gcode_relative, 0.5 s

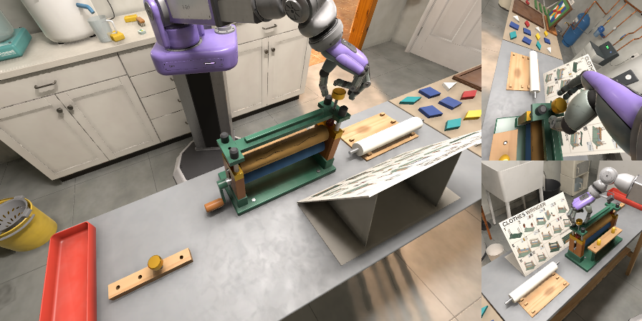R 522 472 272, -1 0 -100, 21 98 0, 46, tips 15 17 123, 24 78 123, 6 78 123, -8 31 78, -18 32 70. Base. Camera 991 240 586, -65 -4 -76, 2 100 -7

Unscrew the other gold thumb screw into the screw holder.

G91 G1 X-0.1 Y0.0 Z0.2 A-0.3 B-0.3 C-36.4 S46.4
